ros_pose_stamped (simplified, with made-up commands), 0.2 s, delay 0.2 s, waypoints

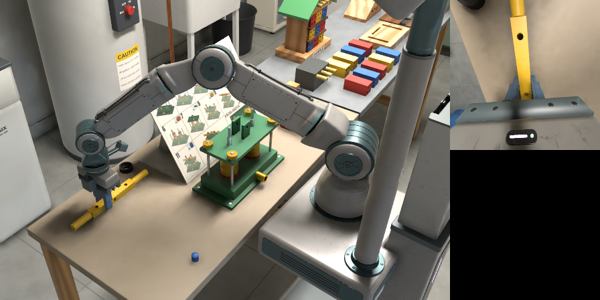R 585 358 15, 0 -1 -100, -100 -5 0, 23. Base. Camera -292 920 965, 50 -61 -61, -78 -63 0
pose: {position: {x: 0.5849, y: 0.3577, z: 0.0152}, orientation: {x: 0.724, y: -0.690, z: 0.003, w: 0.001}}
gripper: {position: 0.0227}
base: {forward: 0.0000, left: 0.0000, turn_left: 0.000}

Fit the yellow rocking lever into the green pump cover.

pose: {position: {x: 0.5849, y: 0.3577, z: 0.0452}, orientation: {x: 0.729, y: -0.685, z: 0.003, w: 0.000}}
gripper: {position: 0.0000}
